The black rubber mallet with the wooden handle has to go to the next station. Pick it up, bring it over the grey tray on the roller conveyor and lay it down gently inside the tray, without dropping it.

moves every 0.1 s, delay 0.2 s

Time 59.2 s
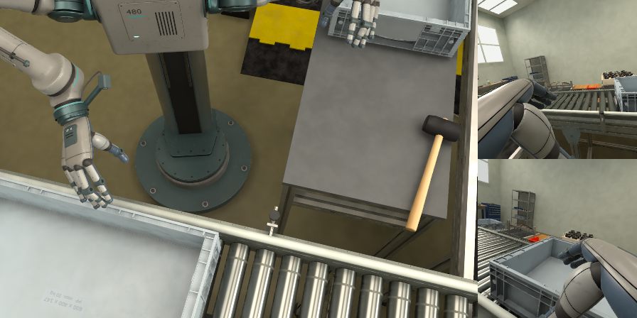C566 R437716338552578466489466407093t515490622i521603619m504605623r487605619l472601598e342677425 L550700417464573442463546581093t515510622i521397619m504395623r487394619l472398598e546753503

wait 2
Li501500500r500508502l500502501
Li502500500m501500500r500536501l501519507
Li502500500m502500500r501558485l504543503
Lr503560464l508560482
Lr504538462l509548467
Lr503516473l506525473
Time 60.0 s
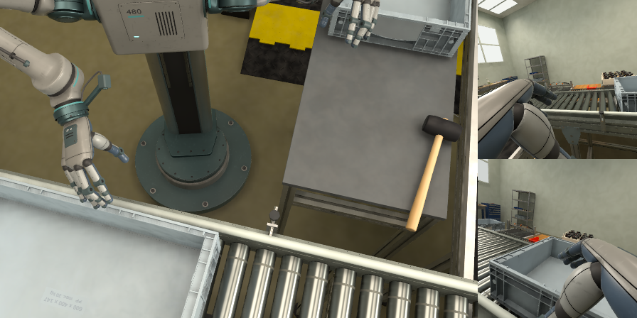C566 R437716338552578466489466407093t515490622i521603619m504605623r487605619l472601598e342677425 L550700417464573442463545581093t515510622i523397619m505395623r487430620l473419605e546753503

hold
Lr500501495l502502494
R496497498 L507501498r500501498
R489493494 L517502495500499499500t500499500i500501500m500501500r500500497
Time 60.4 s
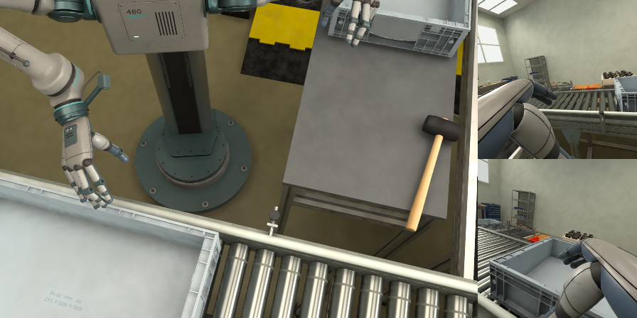C566 R437716338552578466489466407093t515490622i521603619m504605623r487605619l472601598e342677425 L550700417464573442463546581093t515510622i523397619m506395623r491468581l481466575e546753503

R482488490 L528503492501496498500t500495501i500502501m500502501l501500498
R476483487 L537505490502493497500t500483502i500507502m500508501r500501496l501501497
R471480485e488512506 L543509488502490495500t500496500i500503501m500504500r500500499l501500500e507497493
R468478483e487516504 L545511488503488494500t500499499e506499492
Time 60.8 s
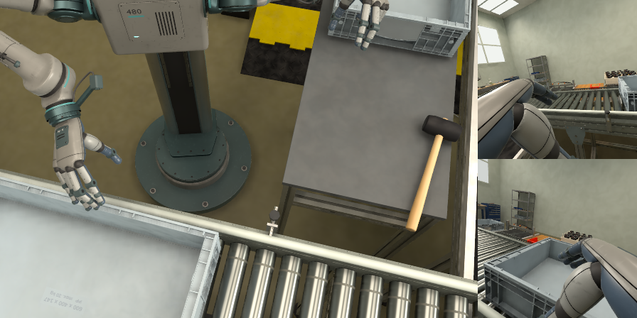C566 R433713335552578466489466407093t515490622i521603619m504605623r487605619l472601598e340677427 L557701415466574442462546580093t515509622i523398619m506396623r491468578l482468571e548752502

R466478481e490512504 L546513488503486494500t500503498i501500500m500502499r500500501e505499493
R467476481e493507504 L546516488504486493500t500499499m500504499e504499495
R467476482 L545520489504486493500t500497500i500505502e502501496
R467477482 L545523490504486494500t500493501i500499500m500502501r500500499e501503496
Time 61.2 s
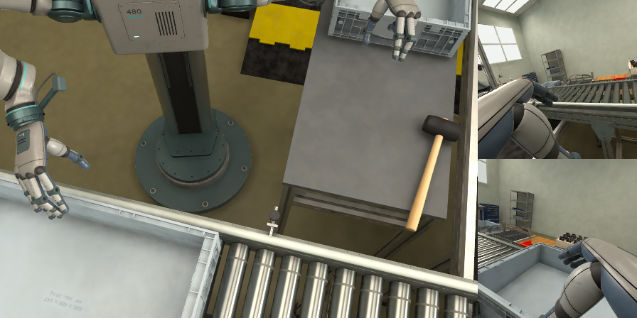C566 R419704328552578466489466406093t515490622i521603619m504605623r487605619l472602598e335683429 L577706410481579441452545576086t515502622i524401620m506401623r491468578l482468570e550751499

R468478483 L543527491504486494500t501481500i499505501m500508500r500501496l501500497e499504498
R470480484 L541530492505486494500t500496500i500504501m500505500r500500499l500499500e499504497
R475483487 L538532493505486494500t500500499i500505501m500504499l500500501e498506498
R478485488 L537536494505486494500t500499500m500505500l500500501e497506499
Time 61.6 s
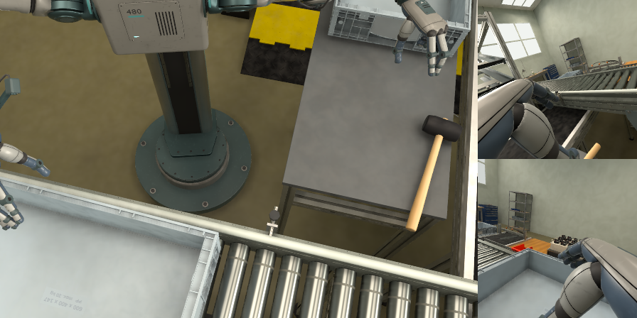C566 R405693320552578466490466406093t515490622i521603619m504605623r487605619l472602598e334684430 L597716406499583445442545568074t515494623i524403621m506406623r492469578l482468570e551751497

R483488491 L533539495506486495500t501485498i500506501m500510499r500501497l501501498e496506500
R488491493 L530541497506486495500t499500500i500506501m500502500r499500500l501500501e496505500
R493495496 L528543497506486496500t500493499i499512501m500506500r500500498l501500499e495507500
R497498498 L526546498506486496500t499504501i500505500m501501501r500499502l500499502e496507499
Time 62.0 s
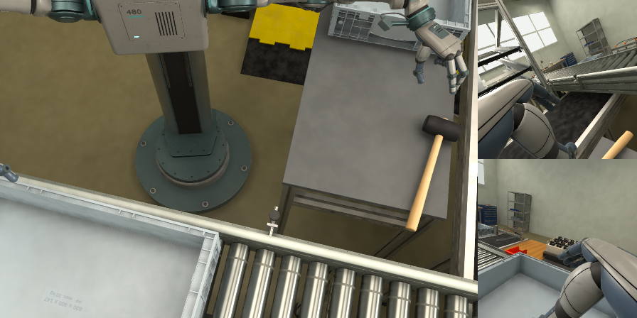C566 R395687315552578466490466406093t515490622i521603619m504605623r487605619l472602598e334685428 L613731403515587454433544560061t516487622i524409622m506414623r492469577l482468569e550753497

L522547499506486496500m500503500r500500501e496507499
L520549499506486496500t500502500e496508497
L517548499506487497500t501491498i500504500m500507499r500501498l501500499e498508494
L515549499507487498500t500499499i500501500m500501500r500500499l501500500e502500497
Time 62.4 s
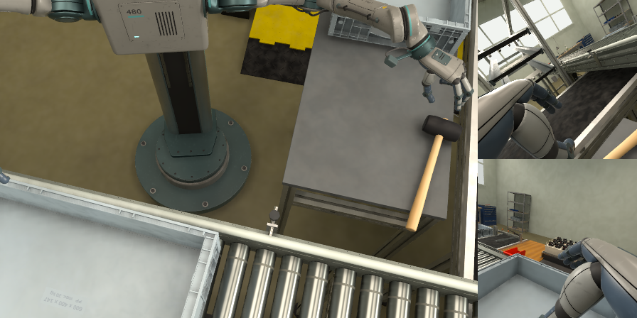C566 R393686314552578466490466406093t515490622i521603619m504605623r487605619l472602598e335685428 L625751403528590467424542549053t515486622i523418623m506418623r491469578l482468570e549756496

L513546500506489498500t500490499i500507500m500505500r500501497l501500499e504495499
L510539500503493499500t499505501i500499500m500497501r500500501l500500501
L508532500502496499500t500504501i500499500
L507525499
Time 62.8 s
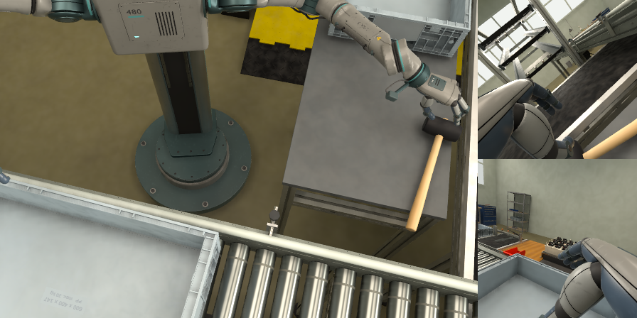C566 R394686314552578466490466407093t515490622i521603619m504605623r487605619l472602598e335684428 L632772403536591481417541538046t515482621i524420623m506422622r491469577l482468570e549756495

L504516499
Lt500501500
L500501500
hold
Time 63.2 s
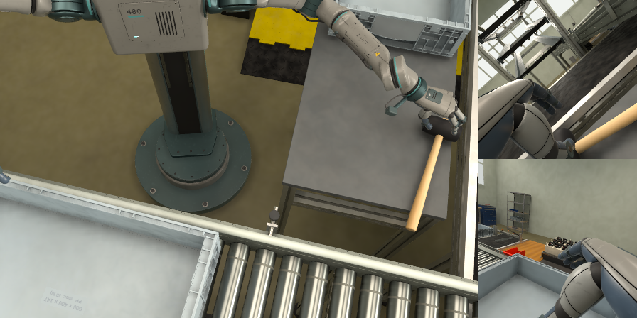C566 R394686314552578466489466407093t515490622i521603619m504605623r487605619l472602598e335685428 L635783403538591484416541536051t515485622i524419623m506419623r491469578l481468570e550757493

L500500500
L501506500
L503515499
L506524498
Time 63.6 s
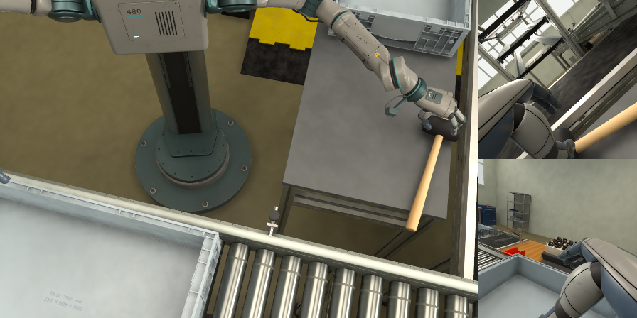C566 R393686314552578466489466407093t515490622i521603619m504605623r487605619l472602598e335685428 L635783403538591484416541536052t515486622i524419623m506419623r491469578l481468570e550757493

L507530497499500501500
L507531497e505496496
L506527498t500499500m500502500e506494496
L505521499t500489500i500511500m500506500e503499495
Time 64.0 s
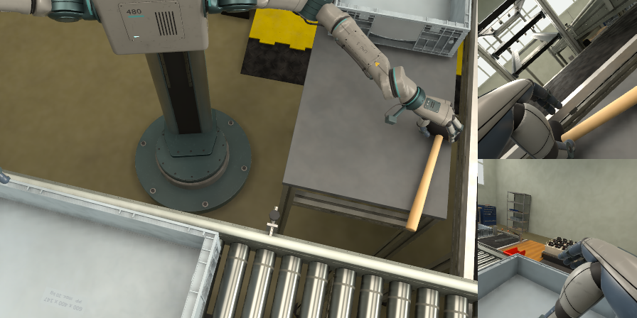C566 R394686314552578466489466407093t515490622i521603619m504605623r487605619l472602598e335685428 L637794402537592484416540536052t515486622i524419623m506419623r491469578l481468570e550758492

L503515498
L502509499i500506500m500506500
Li500503500m500506500
L500500500500501500500t501495498i499507499m500508498r500500498l501500499
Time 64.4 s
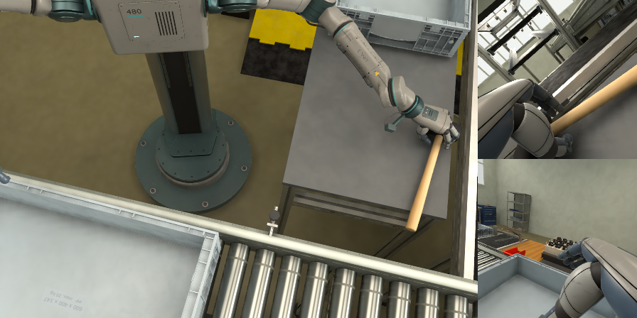C566 R394686314552578466489466407093t515490622i521603619m504605623r487605619l472602598e335685428 L639803401537592484416540536035t515477622i524429623m506425623r491469578l481468570e551757490

Lt500501500i500502500m500502500r500500499l501499501
Lt501490497i500507499m500506498r500500498l501500499
Lt499497501i501503501m500504501r500500501l500500501
Lt499492500i500504500l500500501
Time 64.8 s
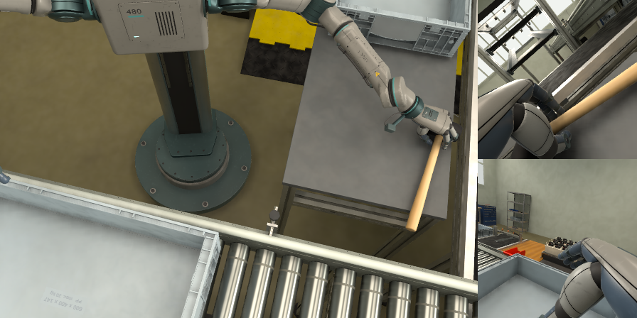C566 R393686314552578466489466407093t515490622i521603619m504605623r487605619l472602598e335685428 L639803401537591483416540536027t516474621i523433623m506431622r491469578l482468570e551757490

Lt499504501i500503500m500503501
Li500504499m500505500
Lt501487495i499507498m500507497r500500498l501500499
Lt504470488i498514496m499513494r500501496l502501497
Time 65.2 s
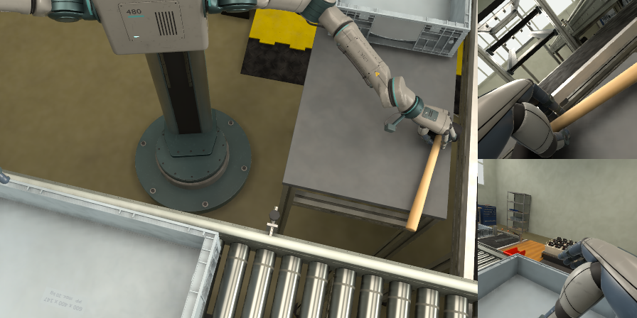C566 R393686314552578466489466407093t515490622i521603619m504605623r487605619l472602598e335685428 L639803401537591483416540536020t515471622i524436623m506436623r491469579l482468571e551757490

Lt506461479i497520493m499518490r500501496l502501496
Lt505464480i497520493r500501496l502501496
Lt505464480i496521493m499519490r500501496l502501496
L500495500r500501496l501501496
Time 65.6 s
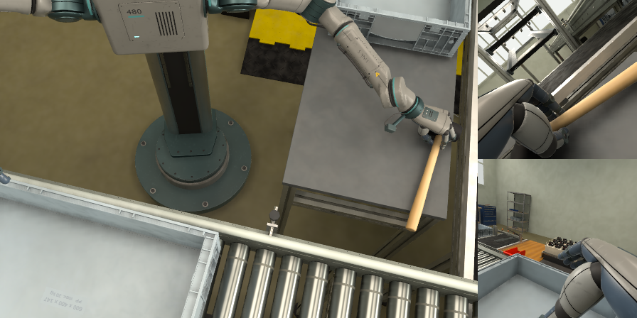C566 R394686314552578466489466407093t515490622i521603619m504605623r487605619l472602598e335685428 L639803401537591484416540536014t515467621i525439622m506439622r492470575l483469567e551757489

L500490499r500501496l501501496
L500479499r500501496l501500497
L499469500r500501496l501500497
L498464501m500518491r500501496
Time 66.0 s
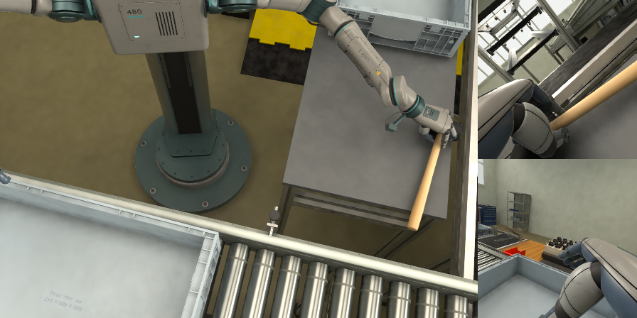C566 R394686314552578466490466407093t515490622i521603619m504605623r487605619l472602598e335685428 L640801401537592483416540536013t515467621i524439623m505439622r492471571l484470562e552757490

L499464500
L499473499r500500496l500499499
L499488500
hold
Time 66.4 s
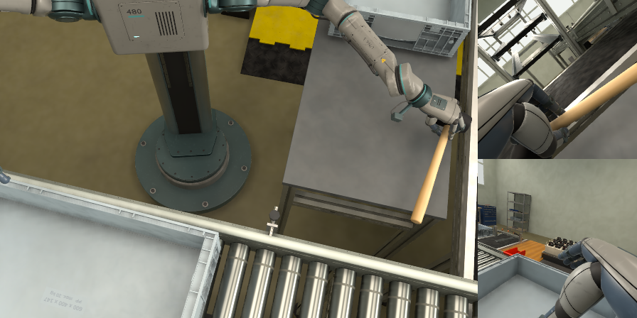C566 R394686314552578466489466407093t515490622i521603619m504605623r487605619l472602598e335685428 L639787401537591483416541536013t515467621i524439623m507438622r492472568l484470559e553753492

L500499500t506464480r500500497l500499499
hold
L496490499
L492477499e499501502
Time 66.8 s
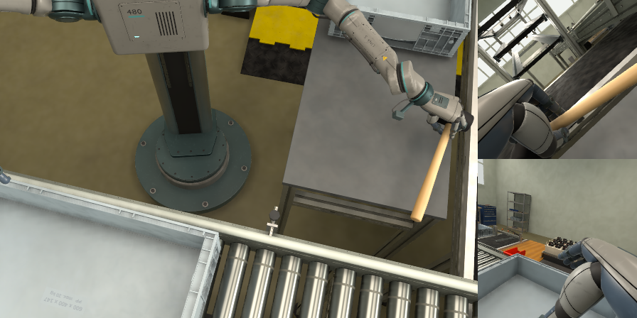C566 R394686314552578466490466407093t515490622i521603619m504605623r487605619l472602598e335685428 L640786401537592483416540536013t515467621i524439623m507438622r492472565l483469557e554752492

L485464498501502500500
L478456495501505500500
L472453492501508500500
L468454490501511501500
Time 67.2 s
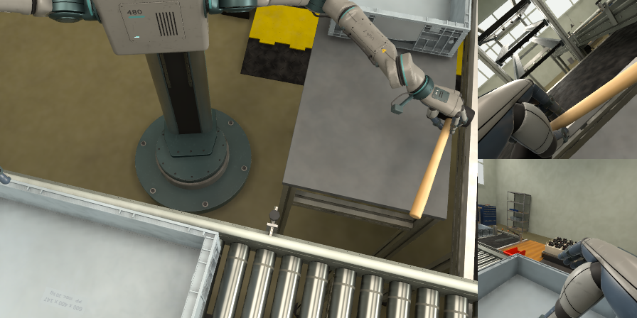C566 R394686314552578466490466406093t515490622i521603619m504605623r487605619l472602598e335685428 L635775400536592483417540538013t515467621i524439623m507439622r492472565l483469557e553752493

L465457488501514501500
L462460487502516501500e501495502
L459463485502517501500
L457466483501517501500
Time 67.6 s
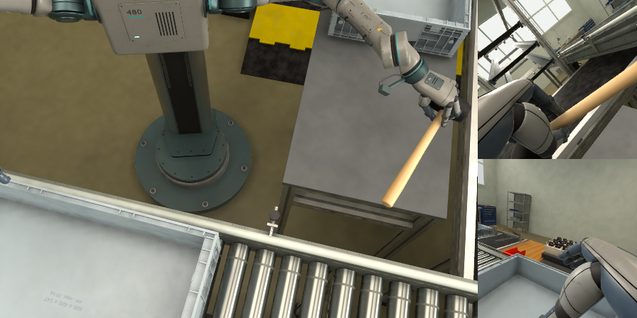C566 R394686314552578466490466407093t515490622i521603619m504605623r487605619l472602598e335685428 L621757396532592478425539553013t515467621i524439623m507439622r492472565l483469556e554748496

L455469482501517500500
L454471481500518500500
L453474481500518500500
L453477481500517500500
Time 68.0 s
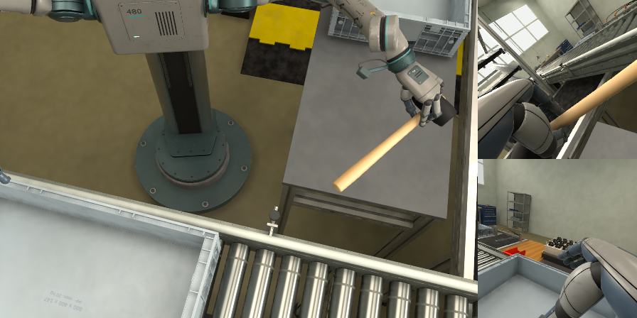C566 R394686314552578466489466407093t515490622i521603619m504605623r487605619l472602598e335684428 L603743388526593472440538571013t515467621i524439622m507439622r492472565l483469556e555746495

L452478479500517500500e509493487
L452479479500517500500t507464479r500499498
L453480478500517500500
L452482478500517500500
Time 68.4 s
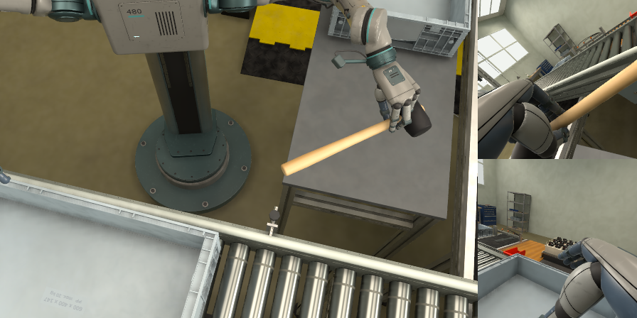C566 R394686314552578466489466407093t515490622i521603619m504605623r487605619l472602598e335684428 L582733379518592466460538583013t515467621i524440622m507439622r492472564l483469556e558742492

L452483478500517500500
L452484477500517499500
L452484476500517499500
L452485476500516500500
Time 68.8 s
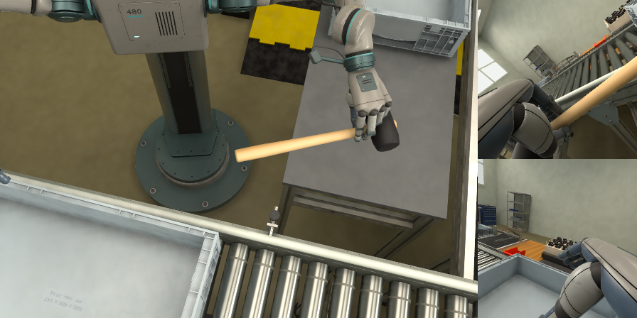C566 R394686314552578466489466407093t515490622i521603619m504605623r487605619l472602598e335684428 L561726369510592463483538591013t516467621i524439623m507439622r492471564l483469556e563736484

L452485475500515500500
L452486475500513500500
L453487475499509500500
L452487475499506500500
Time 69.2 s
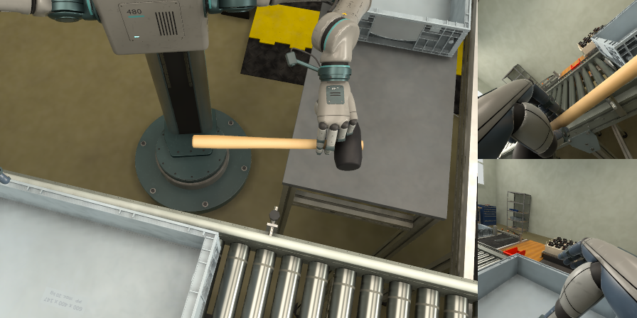C566 R394686314552578466489466407093t515490622i521603619m504605623r487605619l472602598e335684428 L540720358502593462505538593013t516467621i524439623m507439622r492471564l483469556e567726473

L452487474
L452488473500501501500
L452488472
L453489472499500500500
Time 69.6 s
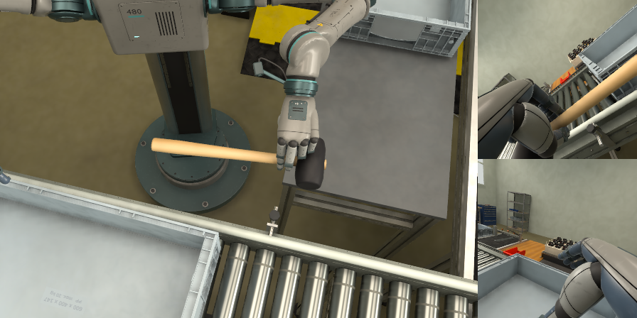C566 R394686314552578466489466407093t515490622i521603619m504605623r487605619l472602598e335684428 L520715347499593462512538592013t516467621i524439623m507439622r492471564l483469556e568712459

L453490472
L453491471499500500500
L454492471
L454493471500500500500e468478462
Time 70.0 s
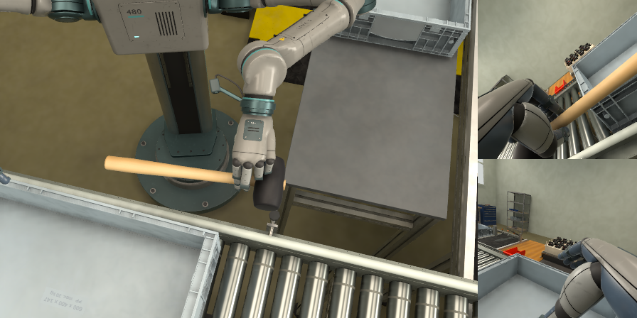C566 R394686314552578466489466407093t515490622i521603619m504605623r487605619l472602598e335684428 L499711334498593463512537592013t516467621i524439623m507439622r492471564l483469556e561696441

L454493471e464483462
L453495470501500500500
L453497469502500500500
L454499469502499500500
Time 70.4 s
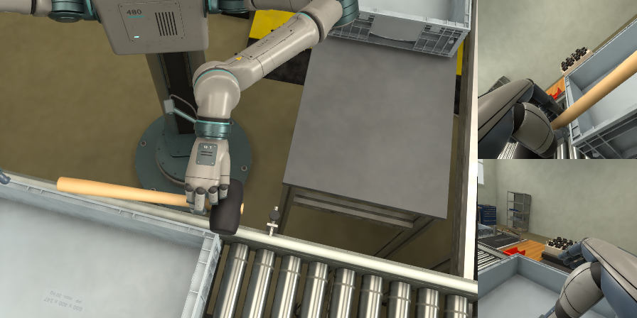C566 R394686314552578466489466406093t515490622i521603619m504605623r487605619l472602598e335685428 L479709321499593464512536592013t516467621i524439623m507439622r492471564l483469556e547686424

L455503469502499500500m498516492e452499468
L456506468502500500500e451506469
L459513468503500499500e449511472
L462518468503499499500
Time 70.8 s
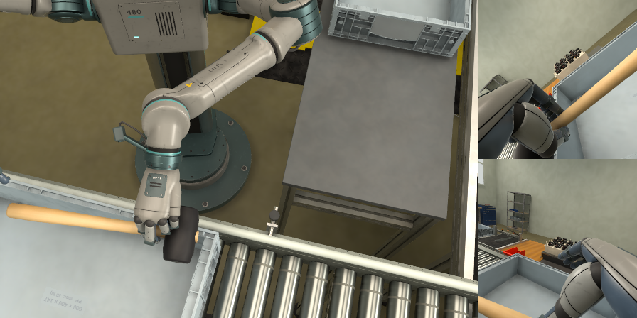C566 R393686314552578466489466407093t515490622i521603619m504605623r487605619l472602598e335685428 L458711308499595468512532594012t516467621i524439623m508439622r492471564l483469556e526682410

R500500501 L467527469502499500500
L472534470502500500500
L481541473
L490544477500499500500
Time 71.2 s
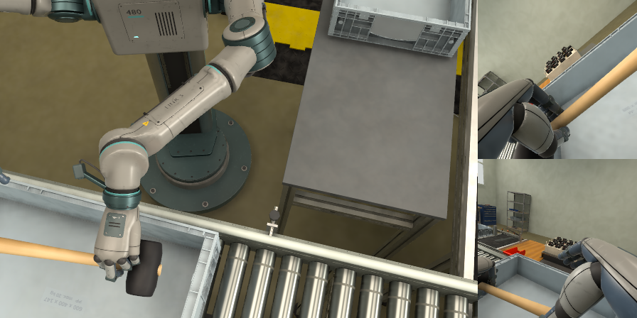C566 R393686314552578466489466406093t515490622i521603619m504605623r487605619l472602598e335685428 L442721294499596474513526596012t517467621i524439623m508439622r492471564l483469556e503688399

L498543481500499500500e479531492
L503537486
L505531490
L506522493t504464480
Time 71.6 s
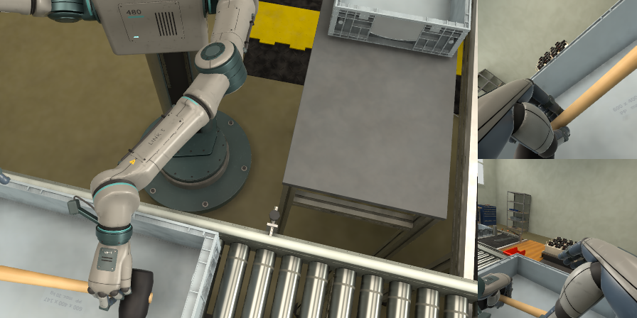C566 R393686314552578466489466406093t515490622i521603619m504605623r487605619l472602598e335685428 L437739285499597476512524596012t517467621i524440622m508439622r492471564l483469556e489701394

L504512497
hold
hold
hold
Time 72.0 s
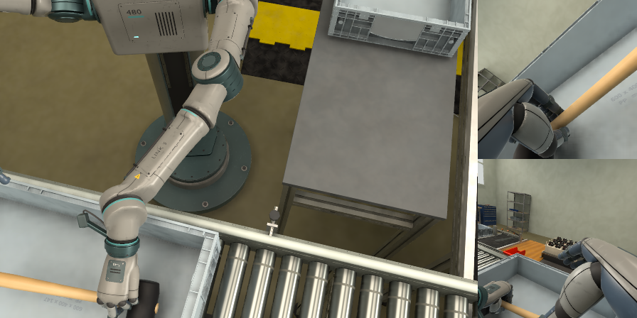C566 R394686314552578466489466406093t515490622i521603619m504605623r487605619l472602598e335685428 L438749282500597475512525596012t516467621i524440622m508439622r492471564l483469556e487707393

hold
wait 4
L500499501500500499500
L500501501500500498500
L499503500500500496500
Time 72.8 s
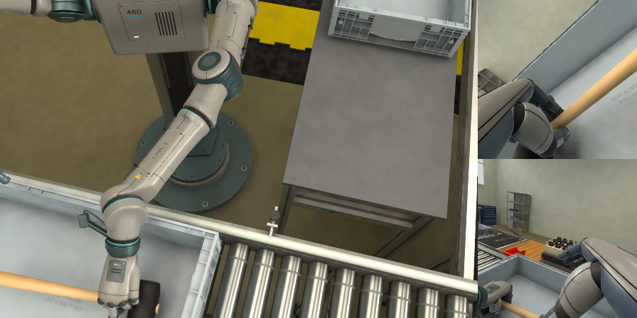C566 R394686314552578466489466406093t515490622i521603619m504605623r487605619l472602598e335685428 L438748282500597475512525596012t516467621i524440622m508439622r492471564l483469556e487707393

L499504500500500495500
L499504501500500496500
L499504500500500496500
L500504500500500496500
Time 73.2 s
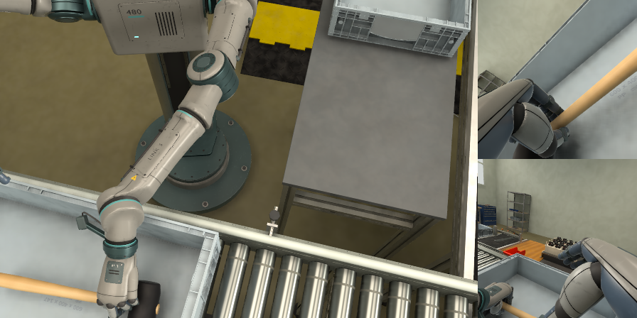C566 R394686314552578466489466406093t515490622i521603619m504605623r487605619l472602598e335685428 L438751282505597475514524596012t516467621i524440622m508439622r492471564l483469556e484709393

L499504501500500496500
L500503500
L499503501
L500503501
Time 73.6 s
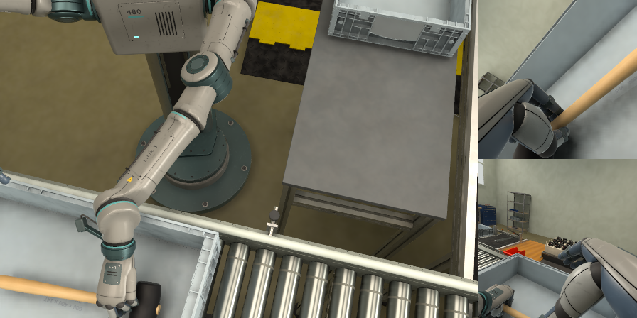C566 R394686314552578466489466406093t515490622i521603619m504605623r487605619l472602598e335685428 L438753282510596475515523596012t516467621i524440622m508439622r492471564l483469556e481711394

L501503501
L501503500
L500505500
L500499500
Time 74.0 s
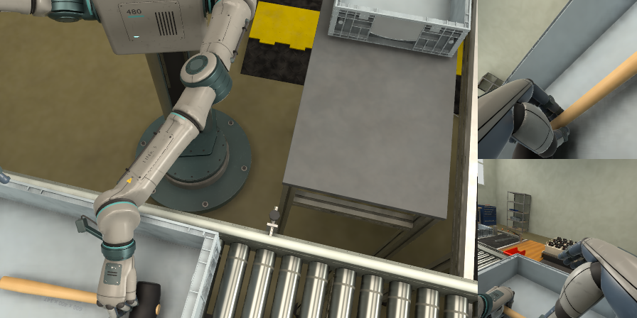C566 R394686314552578466489466407093t515490622i521603619m504605623r487605619l472602598e335685428 L438754282510596475515524596012t516466621i524440622m508439622r492471564l483469556e481711394

hold
hold
hold
hold
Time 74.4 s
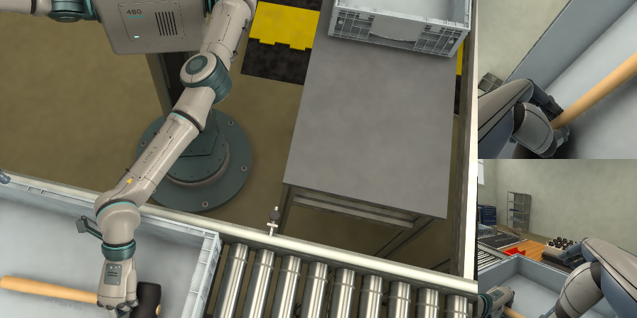C566 R394686314552578466489466406093t515490622i521603619m504605623r487605619l472602598e335685428 L438754282510596475515523596011t516466621i524440622m508440622r492471564l483469556e480711394

hold
L500500500
L500501500501500500500t504471485i497514495m497511495
L500502500502500499500t503476489i498511497m497508497
L500505500503500499500t502483493i499507498m499505498
Lt501494498i500503499m501502499r500500499
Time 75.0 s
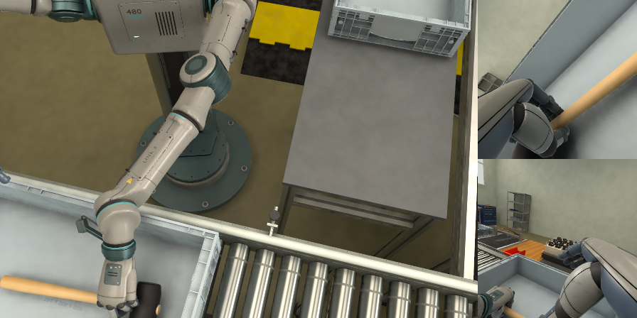C566 R394686314552578466489466407093t515490622i521603619m504605623r487605619l472602598e335685428 L438754282510596475515523596012t515466621i524440622m507440622r492471564l483469556e480712394

L500504499t500501500i500499500m502499500r500501500
Lt500502500i500497501m502496500r499500500
L500500499t500503499i500494500m501494500r500499500
Lt500515500i499487501m500484501r499499505l500500506
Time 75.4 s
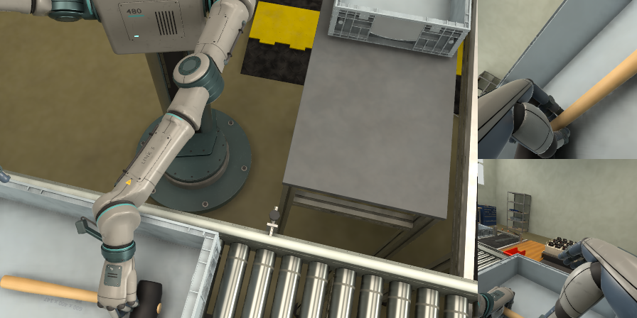C566 R394685314552578466489466407093t515490622i521603619m504605623r487605619l472602598e335685428 L438756282511597478515520597014t515469621i524440622m507440622r493471564l483469556e476714395

L500496501t500516500i499487500m499487501l500501507
L500489503t500512500i500489499r499501507l500500506
L501480507t500503500i500494499m499497500r500500506l500499508
L504467512t500498501r500500505
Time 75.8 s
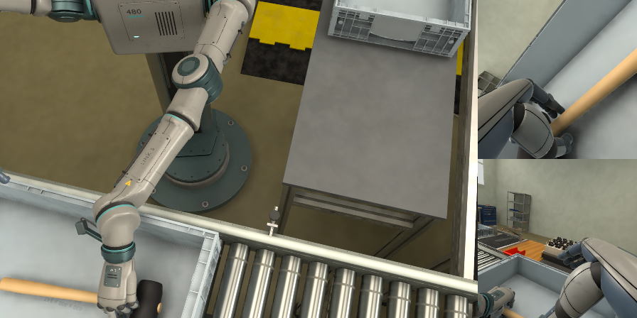C566 R394686314552578466489466407093t515490622i521603619m504605623r487605619l472602598e335685428 L438755282511597478515520597039t515481621i523428624m507426623r492471569l483469561e476714395

L506459517t500506501i500491500m500491500r500499503l500499506
L507453522498501501500t500518500i500483499m500479500r500499502l500499502e536462504
L507452525496501501500t500523500i500477497m500474500l500499502e539463509
L508453527494501501500t500519499i500482496r500499501l500499502e538464514
